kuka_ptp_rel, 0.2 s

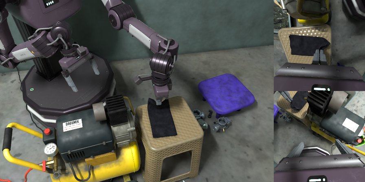R joints -19 0 -16 141 -38 -106 49, 345 -112 526, 34 0 -94, 0 -100 0, 110. L joints 47 -10 -7 42 -64 -91 -58, 597 38 428, -1 -1 -100, -71 70 0, 3. Torso joints 342. Camera 936 -498 1187, -44 51 -74, 78 62 -3

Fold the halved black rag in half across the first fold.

L: PTP_REL {A1 5.90, A2 -0.85, A3 -4.75, A4 -8.04, A5 7.77, A6 5.57, A7 -4.37}
L: GRIP(4.8)
